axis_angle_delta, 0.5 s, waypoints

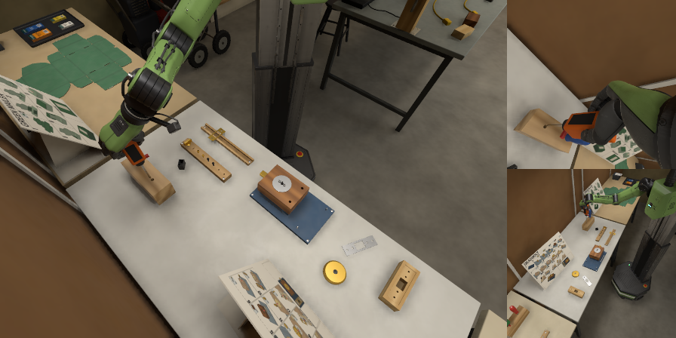R 446 -539 263, -39 -19 -90, 54 -84 -6, 36, tips 15 19 124, 20 70 125, 4 70 125, -13 69 122. Base. Camera 901 -269 806, -54 8 -84, 13 99 1

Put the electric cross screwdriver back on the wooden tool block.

position: -0.4 0.1 -0.9; rotation: 0.12 -0.08 -0.99 0.8; gripper: 2.1; thumb: 0.0 3.7 -1.3; index: 0.1 -2.1 -0.7; middle: 0.1 -1.0 -0.4; ring: 0.0 -0.5 -0.1
base: 0.0 0.0 0.0
